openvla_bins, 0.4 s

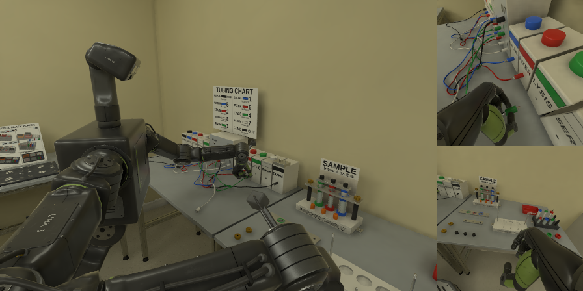R 143 256 455, -16 75 64, 92 -13 38, 17, tips 17 24 107, 17 69 107, 6 43 74, -10 40 66, -21 39 60. L 161 179 1306, 52 80 31, 59 -7 -80, 2, tips 17 -34 106, 18 -56 108, 7 -45 62, -10 -42 56, -22 -41 51. Base. Camera 1445, -1 -96 -28

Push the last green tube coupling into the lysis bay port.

128 128 128 128 128 128 45 128 128 128 128 128 128 128 128 128 128 128 128 128 128 128 132 128 132 126 127 130 0 128 128 128 128 128 128 128 128 128 128 128 128 128 128 128 128 128 128
